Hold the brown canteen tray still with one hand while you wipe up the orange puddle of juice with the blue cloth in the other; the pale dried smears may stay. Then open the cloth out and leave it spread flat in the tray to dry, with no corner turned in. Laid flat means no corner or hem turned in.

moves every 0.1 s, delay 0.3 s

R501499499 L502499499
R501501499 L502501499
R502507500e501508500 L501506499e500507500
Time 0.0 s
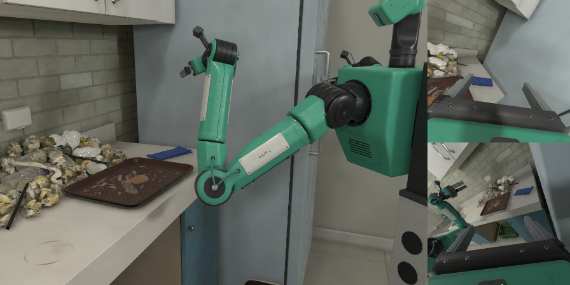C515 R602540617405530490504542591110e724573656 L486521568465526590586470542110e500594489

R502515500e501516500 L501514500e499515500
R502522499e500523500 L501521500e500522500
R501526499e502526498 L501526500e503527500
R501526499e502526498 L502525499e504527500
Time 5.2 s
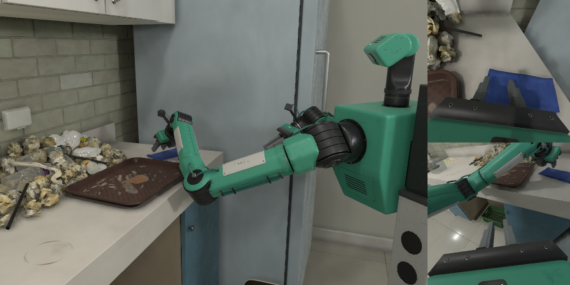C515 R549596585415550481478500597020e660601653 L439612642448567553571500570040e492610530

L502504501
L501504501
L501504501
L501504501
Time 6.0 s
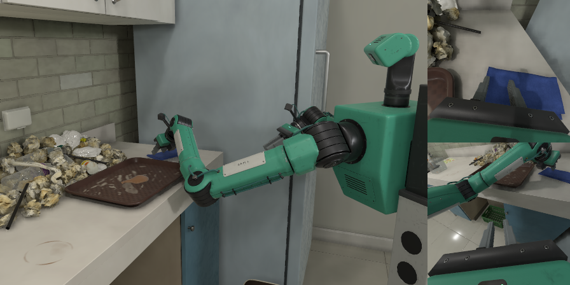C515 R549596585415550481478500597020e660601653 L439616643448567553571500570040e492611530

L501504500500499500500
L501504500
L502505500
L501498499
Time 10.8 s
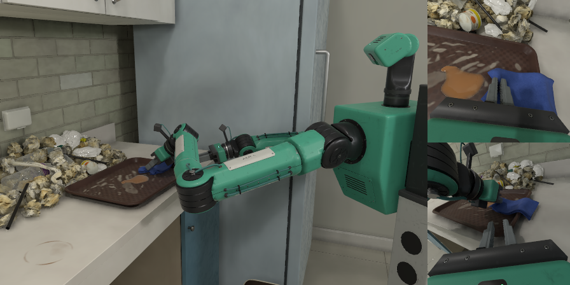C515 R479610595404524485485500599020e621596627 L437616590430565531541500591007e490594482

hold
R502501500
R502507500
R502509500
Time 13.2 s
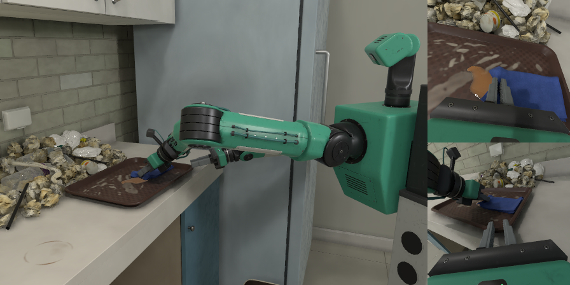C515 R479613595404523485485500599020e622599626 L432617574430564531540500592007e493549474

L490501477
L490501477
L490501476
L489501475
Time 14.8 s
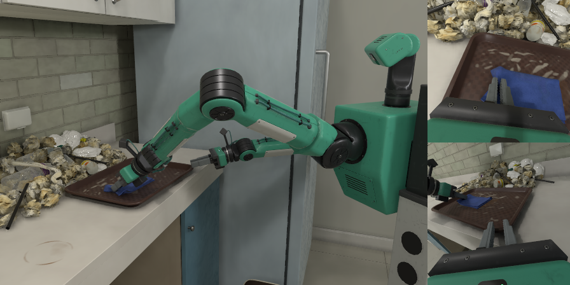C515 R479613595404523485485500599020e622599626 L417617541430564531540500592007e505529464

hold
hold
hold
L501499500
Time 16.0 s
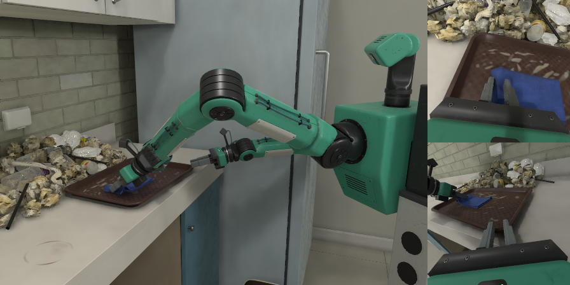C515 R479613595404523485485500599020e622599626 L417617541430565530539500592043e505529465

hold
hold
hold
L508491514500500500540
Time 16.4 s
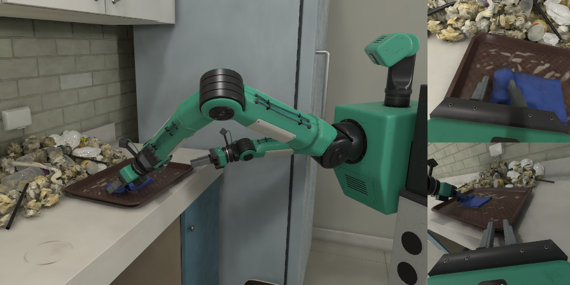C515 R479613595404523485485500599020e622599626 L417617541430565529539501592044e505529465

L515484529500500500540
L521487542500500500540e491504512
L522496543500500500529e486513513
L516501529e488514508
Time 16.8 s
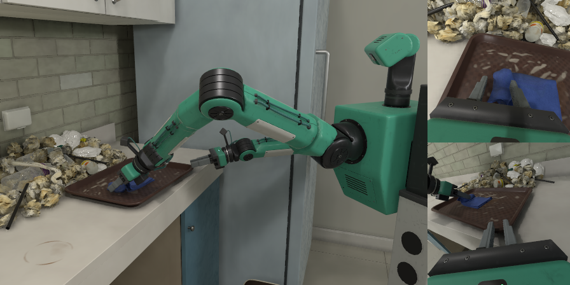C515 R479613595404523485485500599020e622599626 L419615544430565530539500592060e505528465

hold
R502503499
hold
hold
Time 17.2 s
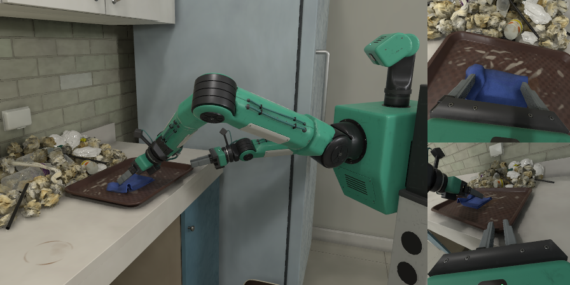C515 R479613595404523485485500599020e622599626 L426614558430565529539501592100e501531469

hold
hold
hold
L501499501
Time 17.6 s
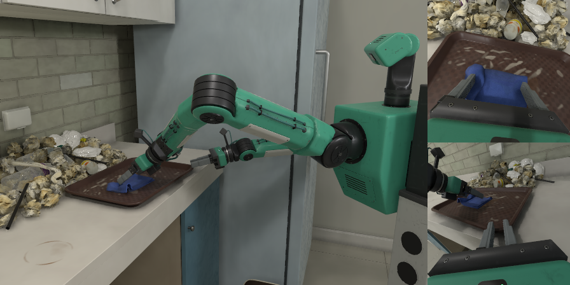C515 R479613595404523485485500599020e622599626 L426614558430565529539500592100e501532469

hold
L501499501
hold
hold
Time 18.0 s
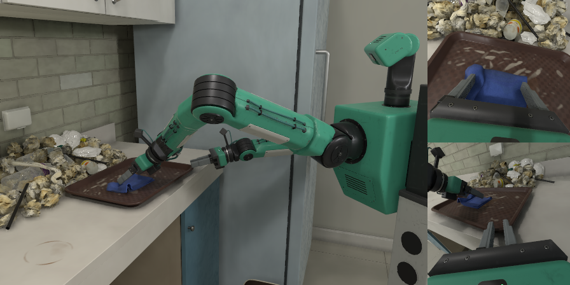C515 R479613595404523485485500599020e622599626 L426614558430565530539500592100e501532469

L501499500500500500476
L502500502500501500500
L503501504500502500500
R501504500 L504502505500502500500
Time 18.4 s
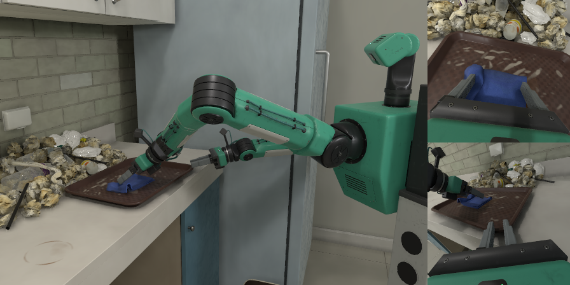C515 R479613595404523485485500599020e622599626 L426613559430565529539500592092e501532469

L504502505500502500500
L503501505500503500500
L503502505500503500500
L503502504500502500500
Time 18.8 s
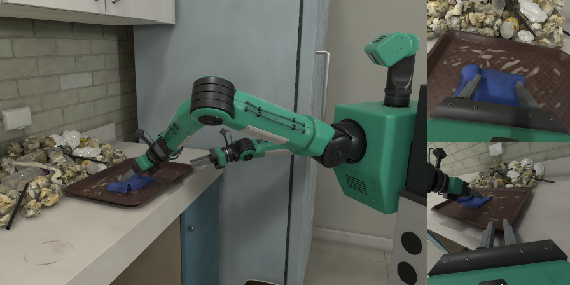C515 R479613595404523485485500599020e622599626 L427614561431565531541500591076e500533470

L503503504500502500500
R502503500 L502504503
L502505501
L501505500
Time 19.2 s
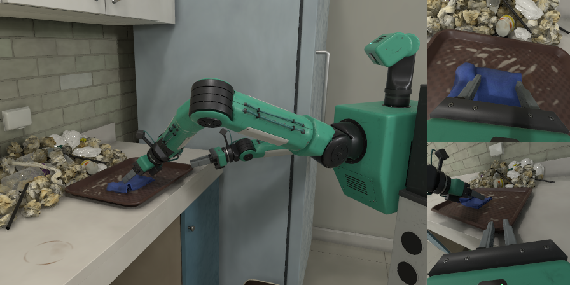C515 R479613595404523485485500599020e622599626 L427615562432565533544501590076e499534470

L501504500
L501505500
L501499500
L501498499
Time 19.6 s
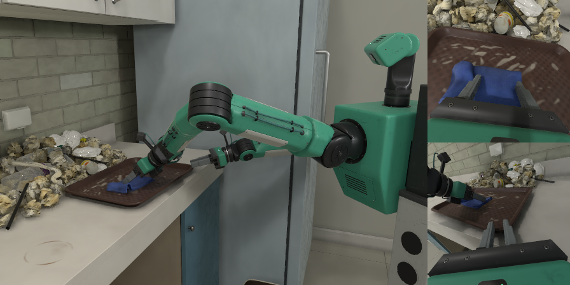C515 R479613595404523485485500599020e622599626 L428617563432565534545500589076e499536470

hold
hold
hold
hold
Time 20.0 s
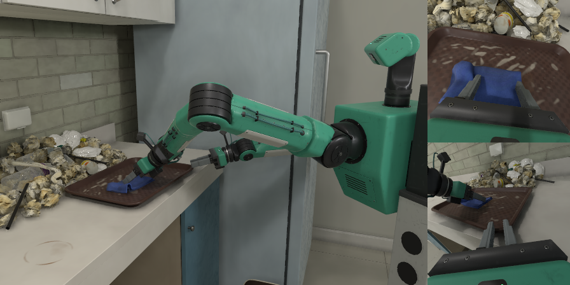C515 R479613595404523485485500599020e622599626 L428617563432565534545500589076e499536470

R501504500 L501500505
L502500513500499500500
L503501519500498501500
L503501521500498501500
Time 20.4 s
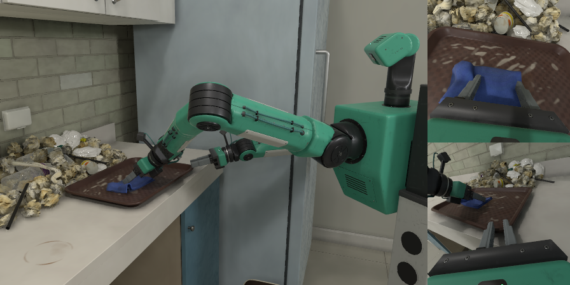C515 R479613595404523485485500599020e622599626 L428617563432565534545500589076e499536470

L504500521
L506501520500498500500
L507501520500498500500
L508501521500498500500
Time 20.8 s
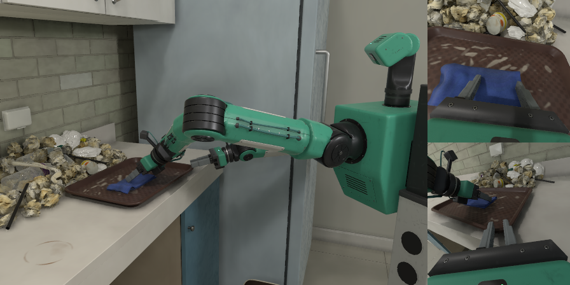C515 R479613595404523485485500599020e622599626 L429617571431564533543500590076e495544472

R502503500 L506500516500498500500
hold
hold
hold
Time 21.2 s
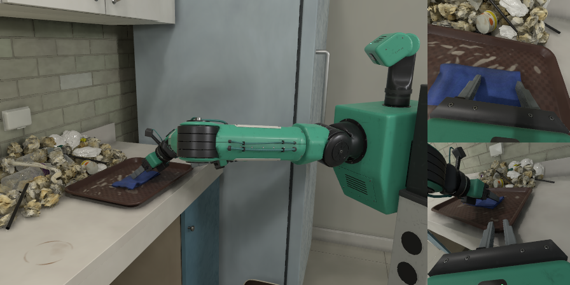C515 R479613595404523485485500599020e622599626 L431618580430564531540500591076e491559474

hold
R501504500 L502490492499500500524
L503481484499499500500
L505480473499498501500
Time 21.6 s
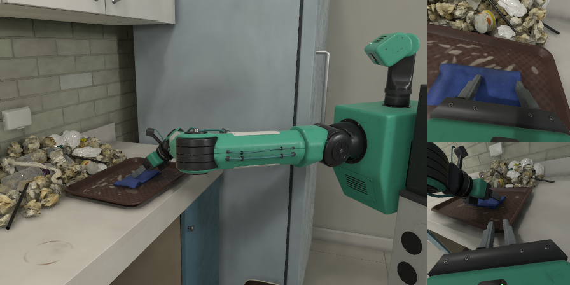C515 R479613595404523485485500599020e622599626 L431618580430564531540500592076e490566474

L505492466500497500500
R502503500 L504504471
L503512484
R501504500 L502510495
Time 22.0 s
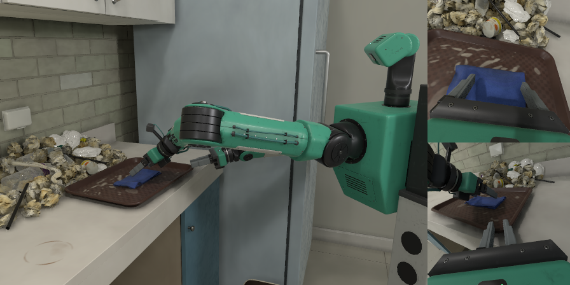C515 R479613595404523485485500599020e622599626 L433612571429564528537501593100e495543471

L501503499
hold
L501499499
hold
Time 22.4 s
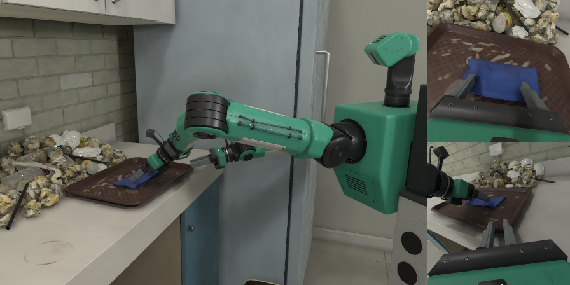C515 R479613595404523485485500599020e622599626 L433616567429564528537500593100e497542470

hold
L501501500
L501504500
L501506499
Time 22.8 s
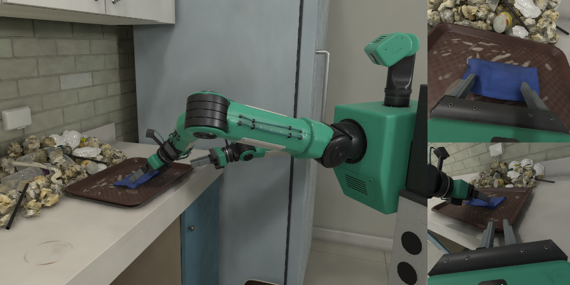C515 R479613595404523485485500599020e622599626 L433616567429564528537500593100e497542470

L501505499
L501505500
L501499500
hold
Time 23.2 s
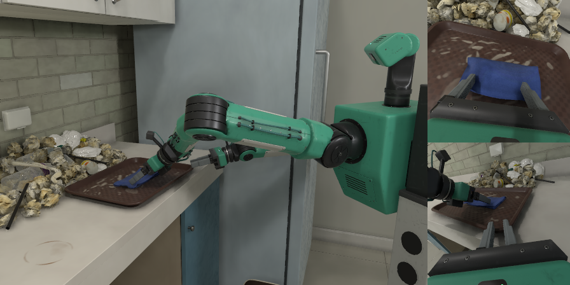C515 R479613595404523485485500599020e622599626 L433617567429564528537501593100e496543470

hold
hold
hold
hold
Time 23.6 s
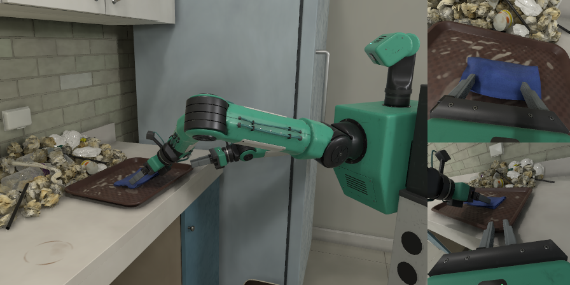C515 R479613595404523485485500599020e622599626 L433617567429564528537501593100e496543470

hold
L503501499500499500500
L507502497501499500500
L514502493501498499500
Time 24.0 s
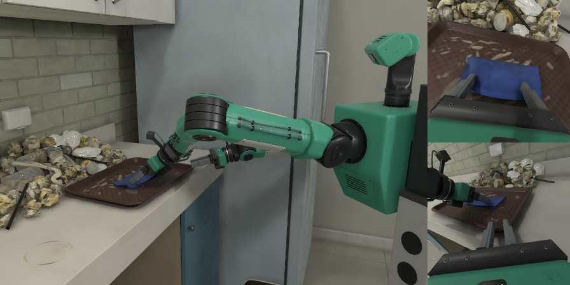C515 R479613595404523485485500599020e622599626 L433617567429564528537501593100e496543470

L520501489
L523502485
L521502482500498500500
L519502480
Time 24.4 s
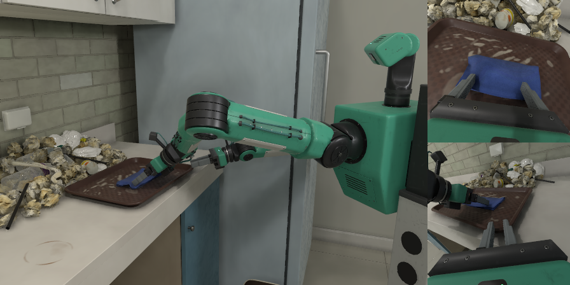C515 R479613595404523485485500599020e622599626 L438618564428564527535500594100e498540469

L515503481500498499500
L509502487
hold
hold
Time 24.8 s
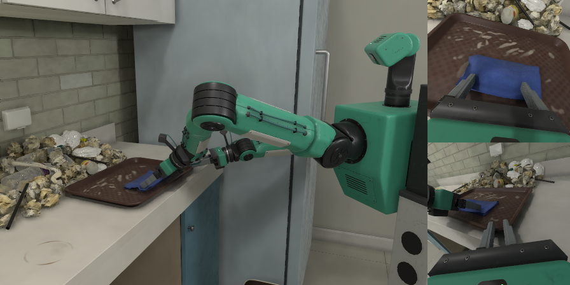C515 R479613595404523485485500599020e622599626 L445618558427563526533500594100e501536466

L492492502499500499500
L483485504499501499500
L479491506
L483503506500501499500e492508507
